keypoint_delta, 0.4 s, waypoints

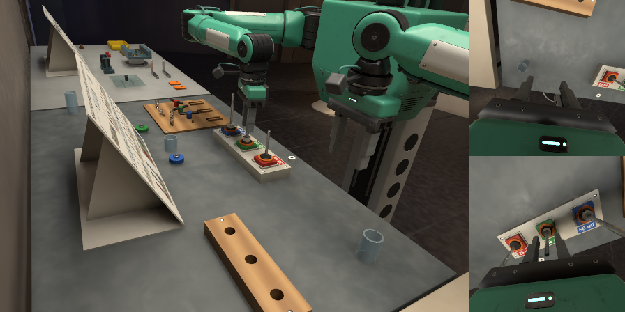R 64 360 852, 0 100 0, -23 0 97, 32. L 229 269 531, 0 100 0, -47 0 88, 57. Base. Camera 453, 3 48 88, 100 -7 0

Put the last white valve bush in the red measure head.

R502419500504501501504501501 L499500500502500501502499501 B500500500
